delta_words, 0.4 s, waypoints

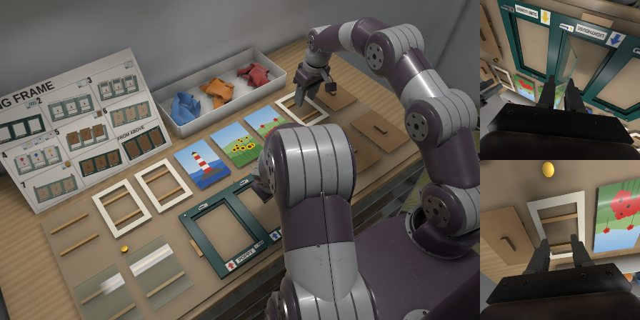R 188 784 879, -8 99 10, -81 0 -58, 42. L 69 750 521, 8 89 44, -77 34 -55, 22. Base. Camera 849, -1 78 63, 100 2 0

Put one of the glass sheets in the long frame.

R right 0 tipaway 0 L left 31 down 27 near 22 tipaway 0 open 6 B500500500
